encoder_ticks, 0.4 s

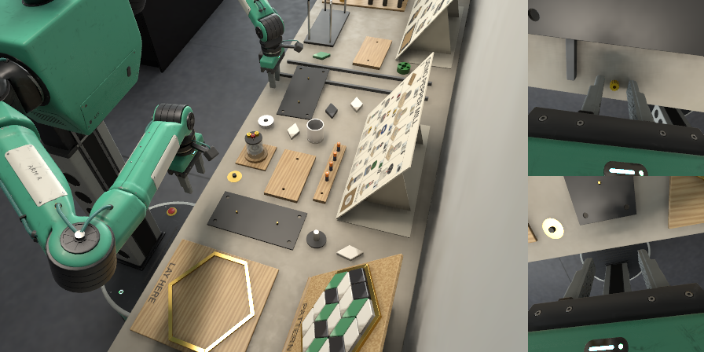R joints 79 31 -100 130 -107 84 -79, 371 -74 133, 0 0 -100, 0 -100 0, 59. L joints 57 87 -93 117 70 -58 35, 370 488 22, 0 0 -100, 0 -100 0, 32. Torso joints 774. Base. Camera 879 -632 975, -31 56 -77, 92 37 -10
2948,2404,912,3528,826,3008,1144,59,2692,3043,985,3374,2844,1383,2447,32,774,0,0,2048

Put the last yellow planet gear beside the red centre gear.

2948,2404,912,3528,826,3008,1144,59,2685,3037,981,3366,2837,1396,2451,32,774,0,0,2048
